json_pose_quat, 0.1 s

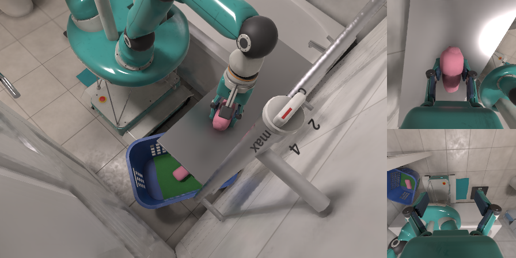R 523 -198 935, 0 0 -100, 0 -100 0, 96. L 159 641 1029, 21 11 -97, 31 -95 -4, 40. Camera 437 723 1591, -33 -19 -93, -68 73 9
{"right": {"position": [0.523, -0.198, 0.935], "rotation": [0.001, -1.000, 0.000, 0.000], "gripper": 0.096}, "left": {"position": [0.159, 0.641, 1.029], "rotation": [0.036, -0.981, -0.154, -0.113], "gripper": 0.040}}

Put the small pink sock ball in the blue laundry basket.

{"right": {"position": [0.524, -0.197, 0.935]}, "left": {"position": [0.160, 0.641, 1.028], "rotation": [0.035, -0.981, -0.155, -0.113], "gripper": 0.031}}
